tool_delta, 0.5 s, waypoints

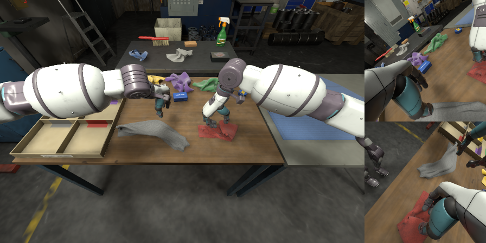R 181 513 418, 48 88 -1, -88 48 5, 33, tips 21 32 153, 30 85 155, 6 85 155. L -91 472 466, 0 100 -1, -29 -1 -96, 44, tips 22 -25 154, 30 -90 155, 6 -90 155. Base. Head 0 50. Camera 1407, 0 77 64, 100 0 0

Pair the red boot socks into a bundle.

R497442522433505510502t500499500i500501500m500501500 L500500500500500500499t500500500i500500500m500500500 B500500500 E499500
